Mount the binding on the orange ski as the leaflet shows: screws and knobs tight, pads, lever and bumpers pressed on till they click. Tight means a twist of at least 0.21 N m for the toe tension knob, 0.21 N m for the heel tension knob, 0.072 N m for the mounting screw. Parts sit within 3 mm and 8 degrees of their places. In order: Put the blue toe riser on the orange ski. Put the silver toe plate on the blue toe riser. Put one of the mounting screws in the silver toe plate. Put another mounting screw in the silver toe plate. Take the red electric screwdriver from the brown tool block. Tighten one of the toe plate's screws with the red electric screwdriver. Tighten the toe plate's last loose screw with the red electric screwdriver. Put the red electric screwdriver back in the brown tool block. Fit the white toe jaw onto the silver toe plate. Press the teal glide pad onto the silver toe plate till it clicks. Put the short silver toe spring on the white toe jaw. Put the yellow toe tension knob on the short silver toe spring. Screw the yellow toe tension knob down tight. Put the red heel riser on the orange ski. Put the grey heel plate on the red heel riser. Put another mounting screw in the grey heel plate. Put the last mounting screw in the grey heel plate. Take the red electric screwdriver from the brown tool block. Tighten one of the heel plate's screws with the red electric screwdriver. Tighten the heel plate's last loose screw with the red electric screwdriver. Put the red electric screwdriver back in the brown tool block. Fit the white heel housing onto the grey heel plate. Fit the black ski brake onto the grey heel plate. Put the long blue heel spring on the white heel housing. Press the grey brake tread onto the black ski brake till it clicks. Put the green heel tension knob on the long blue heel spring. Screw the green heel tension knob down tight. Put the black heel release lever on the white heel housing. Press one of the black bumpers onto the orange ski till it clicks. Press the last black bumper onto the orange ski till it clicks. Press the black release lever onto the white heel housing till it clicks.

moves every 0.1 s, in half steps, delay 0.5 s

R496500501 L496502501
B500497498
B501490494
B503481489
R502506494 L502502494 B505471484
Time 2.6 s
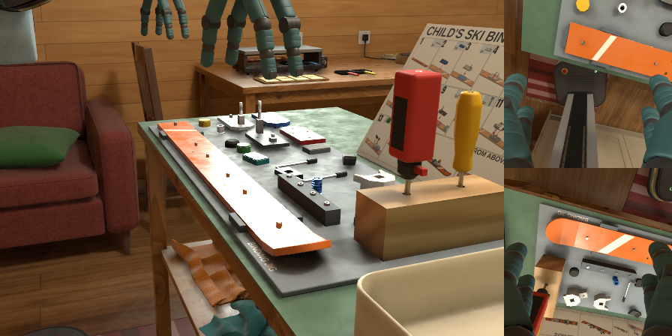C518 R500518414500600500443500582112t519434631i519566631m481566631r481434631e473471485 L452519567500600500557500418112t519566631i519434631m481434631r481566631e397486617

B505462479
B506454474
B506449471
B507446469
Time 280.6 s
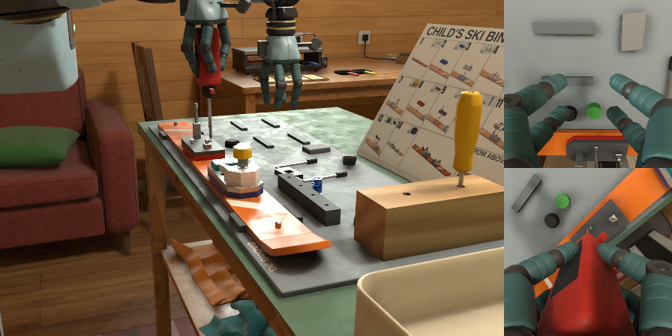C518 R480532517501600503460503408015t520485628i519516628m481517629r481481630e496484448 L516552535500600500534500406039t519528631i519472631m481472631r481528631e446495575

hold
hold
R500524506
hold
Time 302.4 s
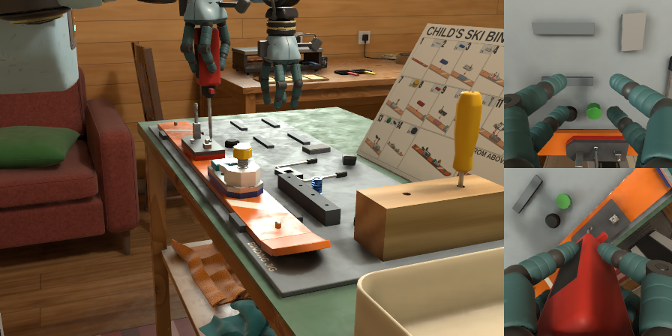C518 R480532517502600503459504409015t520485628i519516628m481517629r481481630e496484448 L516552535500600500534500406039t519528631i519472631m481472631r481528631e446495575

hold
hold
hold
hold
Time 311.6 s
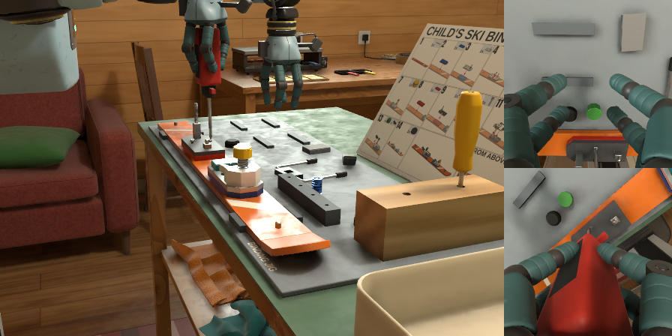C518 R480532517501600504466504406015t520485628i519516628m481517629r481481630e496484448 L516553535500600500534500406039t519528631i519472631m481472631r481528631e446495575

R499480504
hold
hold
hold
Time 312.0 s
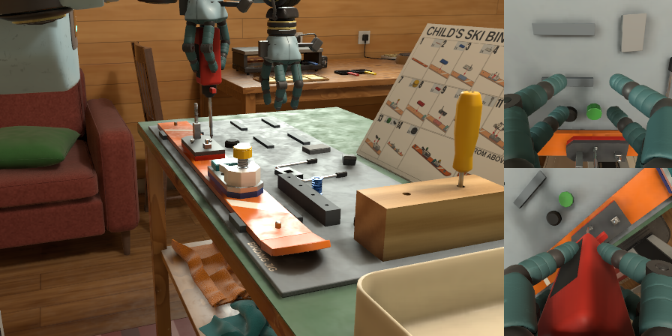C518 R480531517501600504464504407015t520485628i519516628m481517629r481481630e496484448 L516552535500600500534500406039t519528631i519472631m481472631r481528631e445495575

hold
R499502504501502502500
R501506502
R501510502501500504500
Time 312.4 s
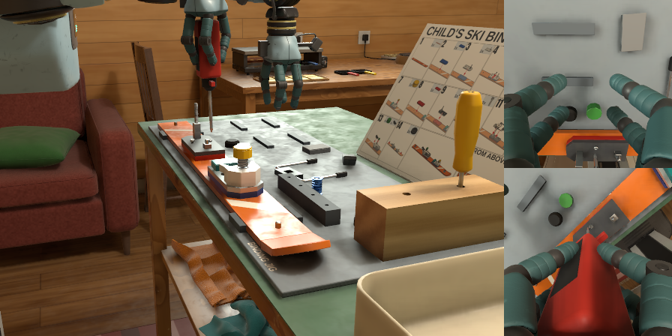C518 R480528517501600504460504408015t520485628i519516628m481517629r481481630e496482448 L516552535500600500534500406039t519528631i519472631m481472631r481528631e445495575

R501512502501500502500
R501512504
R499512504
R499514504
R499514504
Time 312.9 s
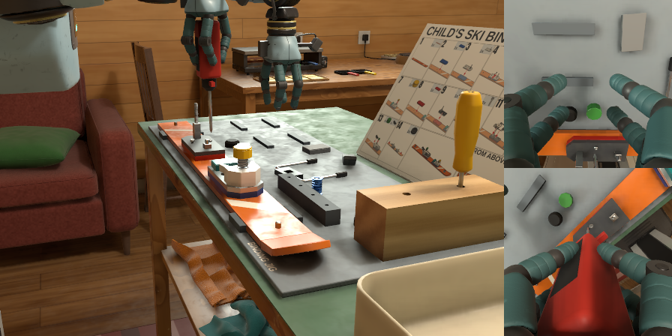C518 R480529517501600504459504409015t520485628i519516628m481517629r481481630e496483448 L516552535500600500534500406039t519528631i519472631m481472631r481528631e445495575

R499516504
R499514504
R498510506
hold
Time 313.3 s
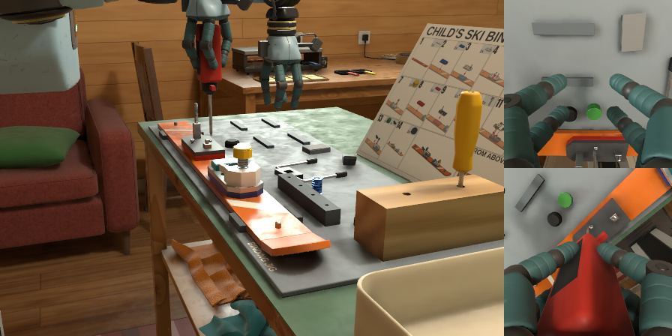C518 R480531517500600505459504409015t520485628i519516628m481517629r481481630e497484447 L516552535500600500534500406039t519528631i519472631m481472631r481528631e445495575

hold
R499504504
hold
hold
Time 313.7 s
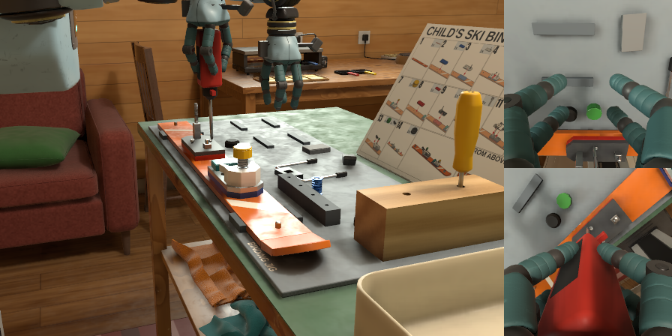C518 R480533517500600505459504409015t520485628i519516629m481517629r481481630e497485447 L516552535500600500534500406039t519528631i519472631m481472631r481528631e445495575

hold
hold
hold
hold
hold
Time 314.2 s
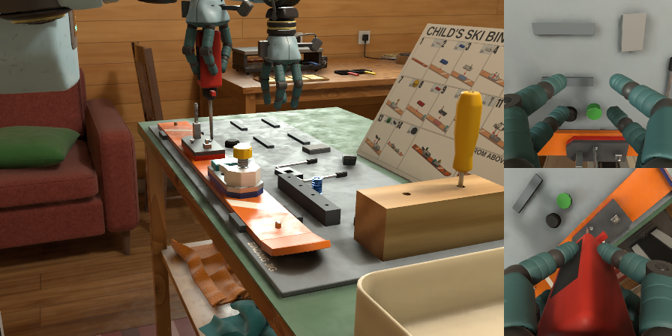C518 R480533517500600505459504409015t520485628i519516628m481517629r481481630e497485447 L516552535500600500534500406039t519528631i519472631m481472631r481528631e445495575

hold
R498506506
hold
hold
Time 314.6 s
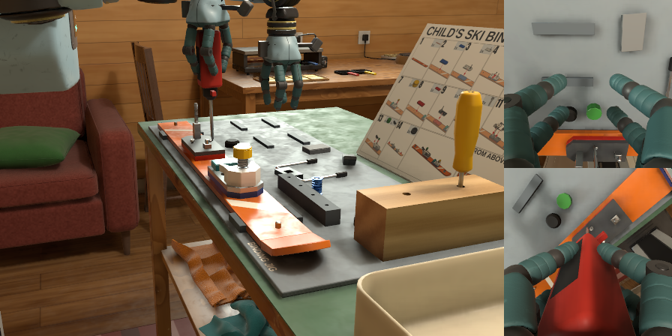C518 R480533517500600505459504409015t520485628i519516628m481517629r481481630e497485447 L516553535500600500534500406039t519528631i519472631m481472631r481528631e445495575

hold
hold
hold
hold
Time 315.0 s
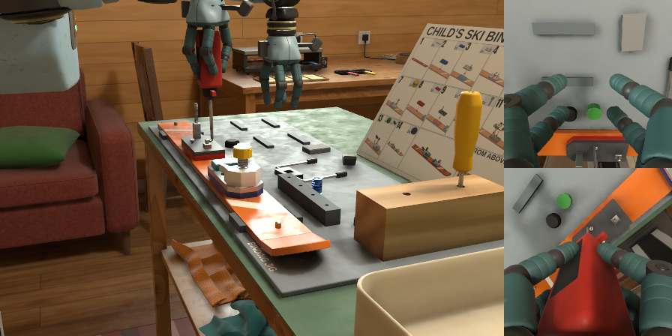C518 R480533517500600505459504409015t520485628i519516628m481517629r481481630e497485447 L516552535500600500534500406039t519528631i519472631m481472631r481528631e445495575

hold
hold
hold
hold
